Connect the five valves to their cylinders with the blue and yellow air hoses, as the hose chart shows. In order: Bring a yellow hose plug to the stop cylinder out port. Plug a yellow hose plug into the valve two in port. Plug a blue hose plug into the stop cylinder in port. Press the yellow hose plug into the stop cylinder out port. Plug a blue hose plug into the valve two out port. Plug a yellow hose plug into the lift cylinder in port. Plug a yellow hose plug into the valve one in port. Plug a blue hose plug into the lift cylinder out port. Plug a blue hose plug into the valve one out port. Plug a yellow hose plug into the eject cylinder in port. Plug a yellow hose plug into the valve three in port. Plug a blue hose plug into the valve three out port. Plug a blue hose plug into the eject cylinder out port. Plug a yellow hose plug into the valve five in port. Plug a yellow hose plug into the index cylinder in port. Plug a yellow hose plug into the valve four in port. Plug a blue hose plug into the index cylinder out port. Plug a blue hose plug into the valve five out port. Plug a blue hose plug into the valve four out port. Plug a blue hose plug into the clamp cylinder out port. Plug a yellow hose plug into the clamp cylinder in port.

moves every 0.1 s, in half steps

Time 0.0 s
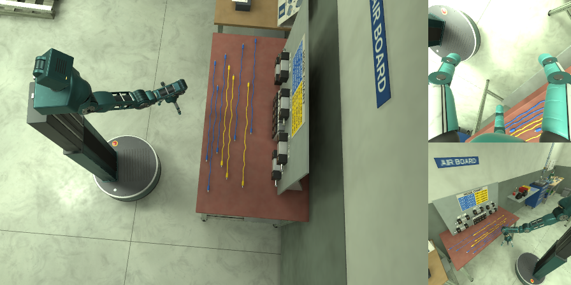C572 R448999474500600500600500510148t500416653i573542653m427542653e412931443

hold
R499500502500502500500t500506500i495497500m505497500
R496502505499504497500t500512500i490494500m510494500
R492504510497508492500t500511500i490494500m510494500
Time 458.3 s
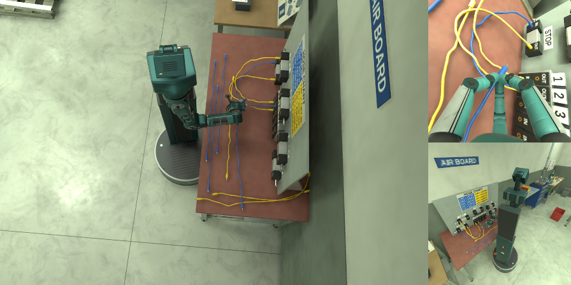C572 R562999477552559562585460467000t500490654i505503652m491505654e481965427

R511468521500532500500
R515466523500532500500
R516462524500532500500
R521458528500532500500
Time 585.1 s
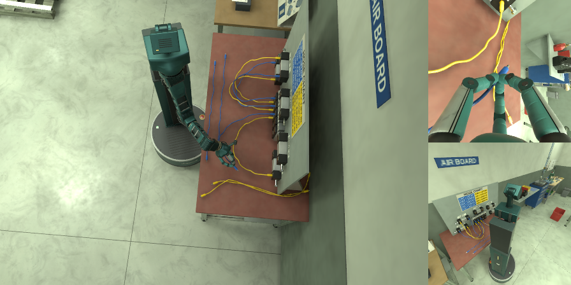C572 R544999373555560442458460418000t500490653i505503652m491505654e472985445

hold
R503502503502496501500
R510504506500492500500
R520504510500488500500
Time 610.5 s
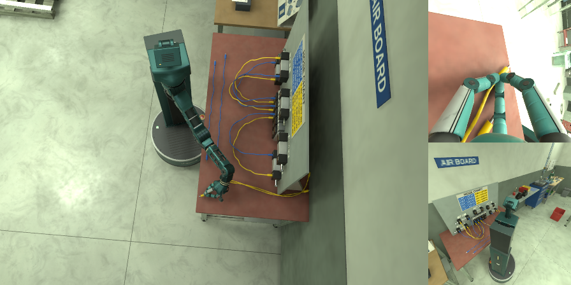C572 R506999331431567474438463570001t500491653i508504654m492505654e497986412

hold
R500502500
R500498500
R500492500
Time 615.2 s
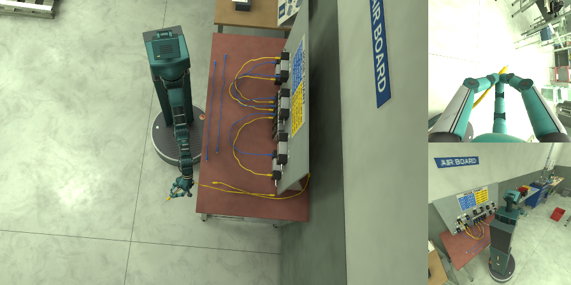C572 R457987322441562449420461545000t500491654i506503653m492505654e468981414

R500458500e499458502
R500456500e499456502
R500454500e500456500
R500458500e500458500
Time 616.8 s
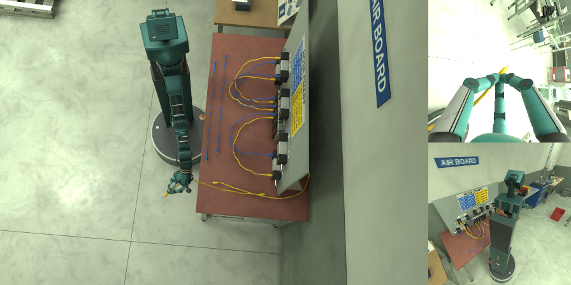C572 R457951322441562449420461545000t500491654i506503653m492505654e468946414

R500464500e499460504
R499474502e500466506
R499484502
hold
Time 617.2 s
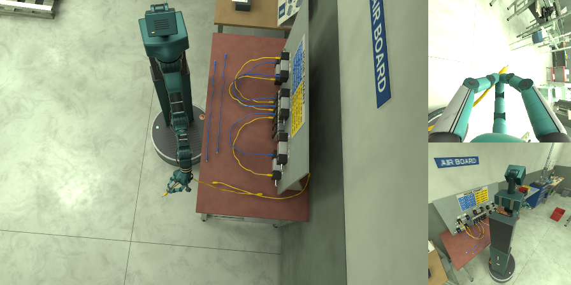C572 R457946322441562449420461545000t500491654i506503653m492505654e467939415

hold
hold
hold
R500498500
R498498499
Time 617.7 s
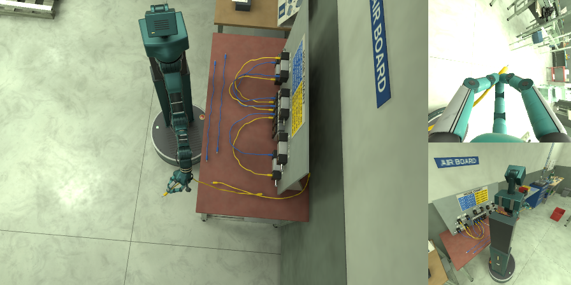C572 R457946322441562449420461545000t500491654i506503653m492505654e467939415

R490498498500498500500
R479498494
R461498489497496501500
R446498483497492503500
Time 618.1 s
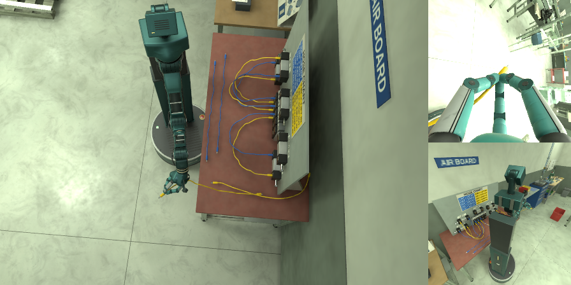C572 R453945321441561447419461544000t500491654i506503653m492505654e465939414

R435496481497490503500
R431494479497490503500
R437490480496488505500
R447488481494486504500
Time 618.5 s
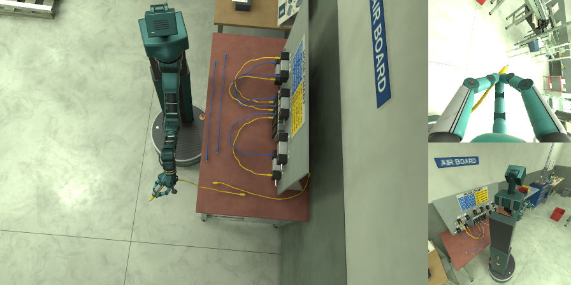C572 R438944316444558440417459538000t500491654i506503653m492505654e458939413

R463488485494488504500
R478486489494488504500
R490482492494486504500
R498478495493486506500
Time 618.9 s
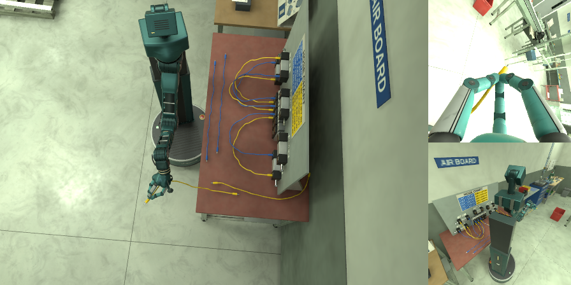C572 R434941313448554434415459533000t500491654i506503653m492505654e453938413

R500472496493486506500
R504464495492484503500
R506456496492484503500
R507448498491484505500
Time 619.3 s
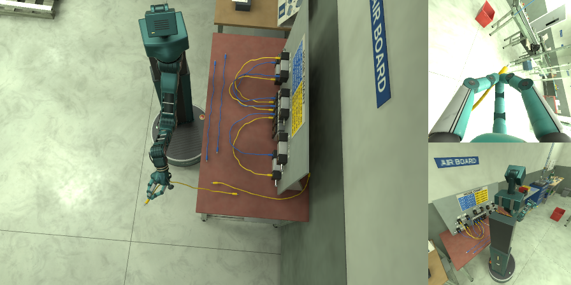C572 R435933312455548424413457524000t500491654i506503653m492505654e452938413

R512442496491482505500
R517438496491482505500
R524432494490482505500
R528428494490482505500
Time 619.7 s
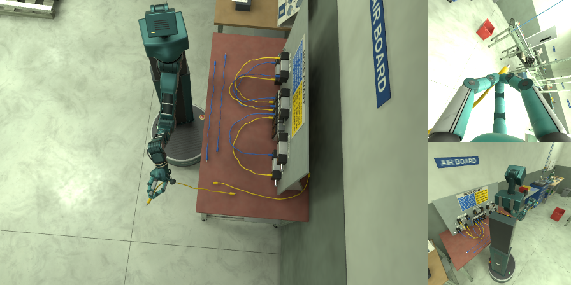C572 R439919311464540416412455516000t500491654i506503653m492505654e450935409

R532434495490482505500
R532444495491484505500
R527460498495490502500
R518474498497494501500
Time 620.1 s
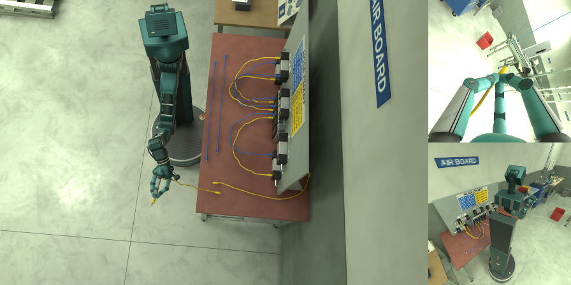C572 R445908310472535411412454510000t500491654i506503653m491505654e451931405

R509488499
hold
hold
hold
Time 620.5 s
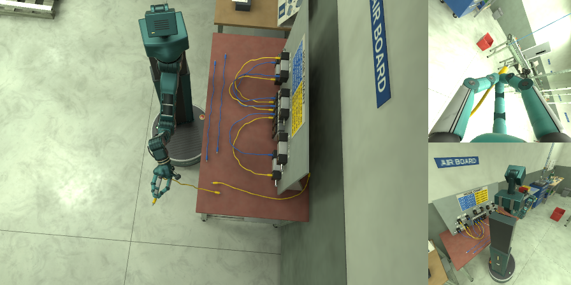C572 R446907310472535410412454509000t500491654i506503653m491505654e451930405

hold
hold
R504496501497498501500
R510490502497496501500
R521480502496494500500
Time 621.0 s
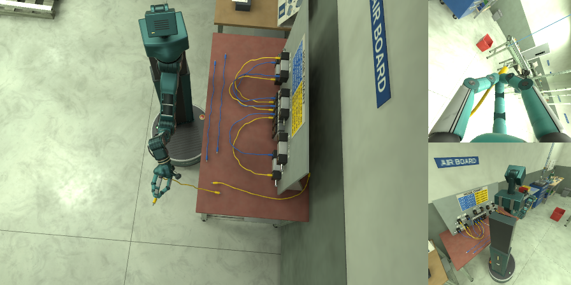C572 R447906310473534410412453509000t500491654i506503653m491505654e451931405

R530472501493490502500
R539468500490488503500
R544464498488486502500
R548460499488486502500
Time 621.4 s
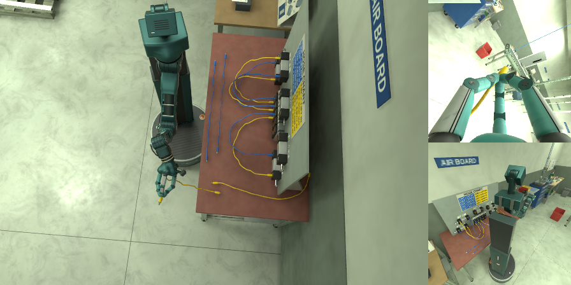C572 R455900310481527406412453504000t500491654i506503653m491505654e453929404

R546460503488486502500
R548464504488486502500
R548466504491486501500
R547466501491486501500
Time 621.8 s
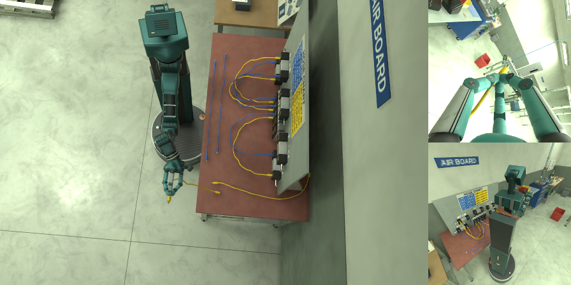C572 R465892311490520403412452499000t500491654i506503653m491505654e456928402

R546466499491486501500
R546466499491486501500
R548466499491486501500
R549468502491486501500
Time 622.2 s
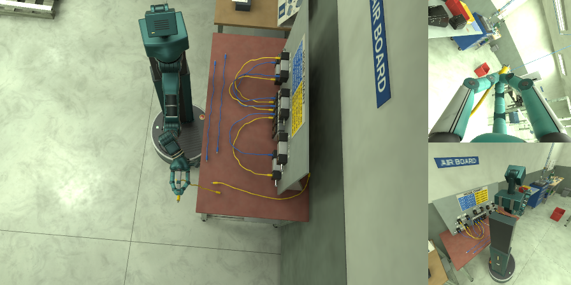C572 R475884311500513401413451494000t500491654i506503653m491505654e459925400

R551470503491486501500
R551470503492486499500
R551474501494488500500
R551476501494486500500
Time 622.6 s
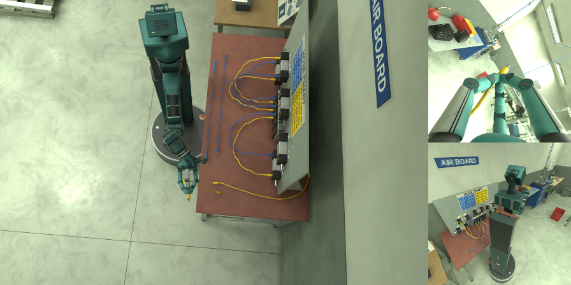C572 R486878311509508401414451488000t500491654i506503653m491505654e463923398

R554476500494486500500
R553476502494486500500
R553474502494486500500
R553474502494486500500
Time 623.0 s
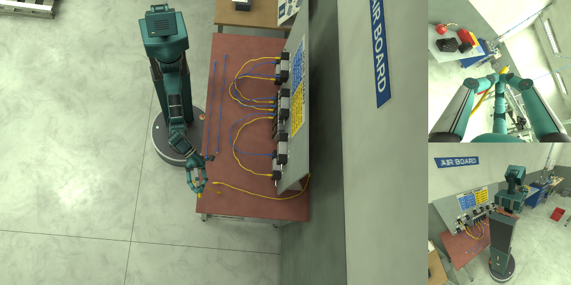C572 R498873311519503402415450482000t500491654i506503653m491505654e467920397

R553476502496486500500
R553478502496486499500
R556478500496486499500
R556478500496486499500
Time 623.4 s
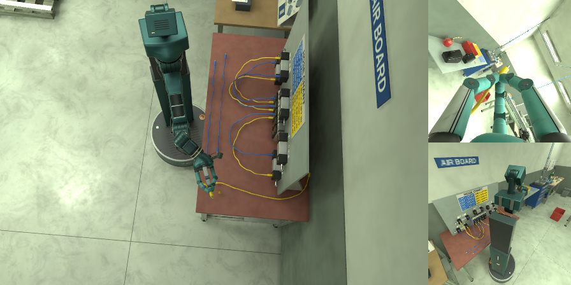C572 R508868312528500404417450476000t500491654i506503653m492505654e472916395

R556480500496486499500
R558480501496486499500
R557482503498486499500
R551482503498488499500
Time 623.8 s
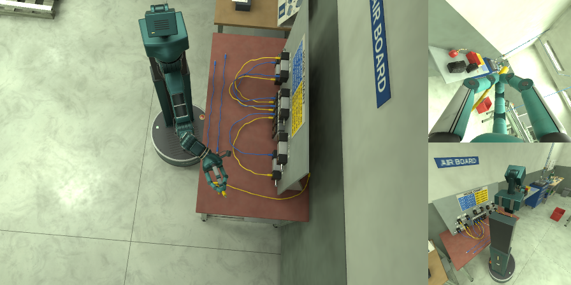C572 R521864312537498407419450469000t500491654i506503653m492505654e477912394

R544488502498488499500
R531492504
R516494502500496500500
R508496501500498500500
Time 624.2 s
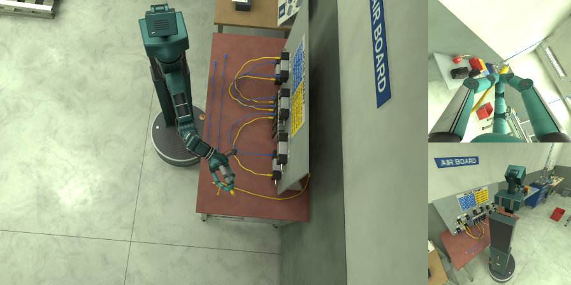C572 R529861313543497410421450464000t500491654i506503653m492505654e480910393

hold
R500500500
hold
hold
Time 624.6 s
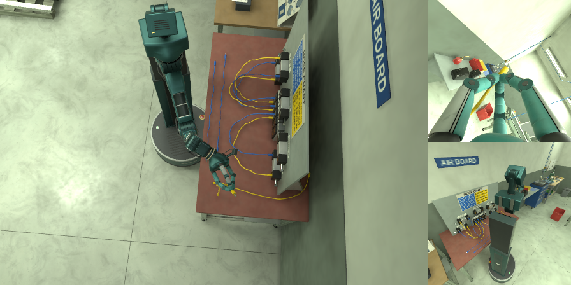C572 R530861313544497410421450464000t500491654i506503653m491505654e480910393

hold
hold
hold
hold
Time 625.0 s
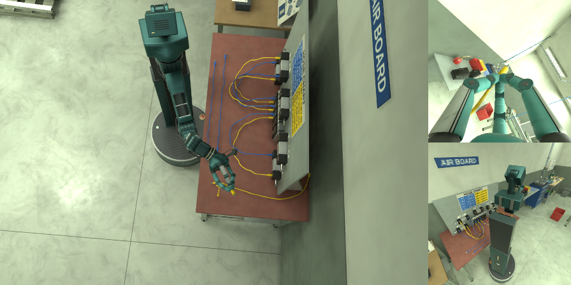C572 R530861312544497410421450464000t500491654i506503653m491505654e480910393

hold
hold
hold
hold
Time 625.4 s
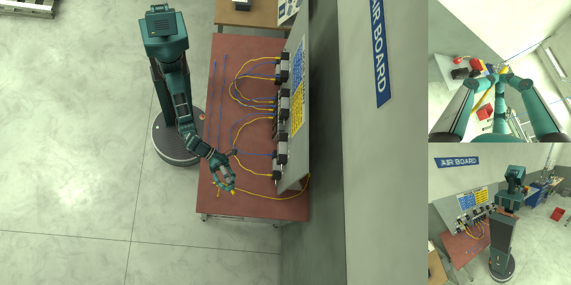C572 R530861312544497410421450464000t500491654i506503653m491505654e480910393

hold
hold
hold
hold
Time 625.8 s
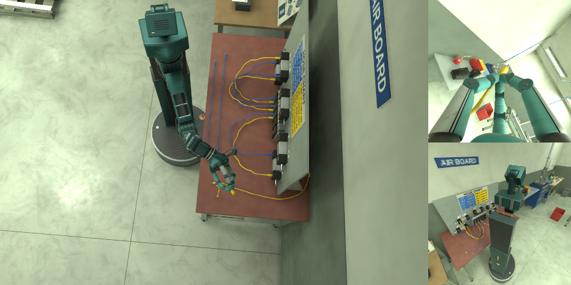C572 R530861312544497410421450464000t500491654i506503653m491505654e480910393

hold
hold
hold
hold
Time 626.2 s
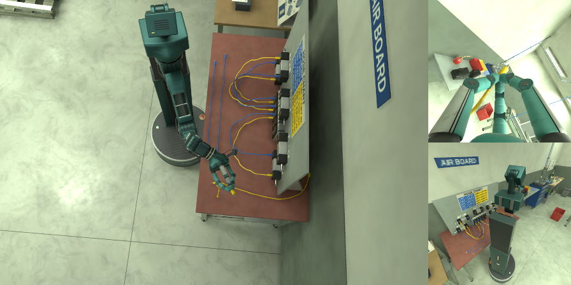C572 R530861312544497410421450464000t500491654i506503653m491505654e480910393

hold
hold
hold
hold
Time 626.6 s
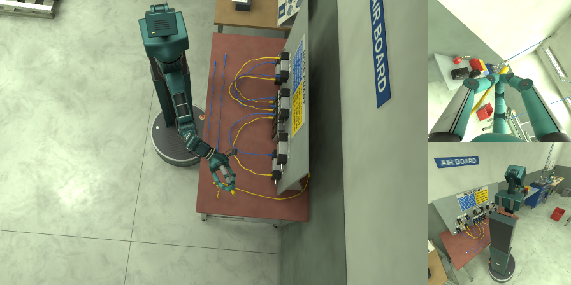C572 R530861312544497410421450464000t500491654i506503653m491505654e480910393

R506502496
R514502492
R527500487
R538500480
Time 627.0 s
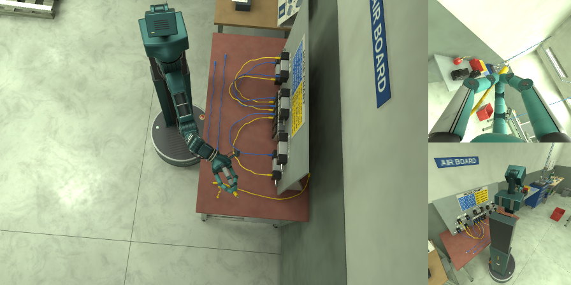C572 R533861310544497410421450464000t500491654i506503653m491505654e481909393

R547498478500498500500
R551498479
R548496482
R544498485500498500500
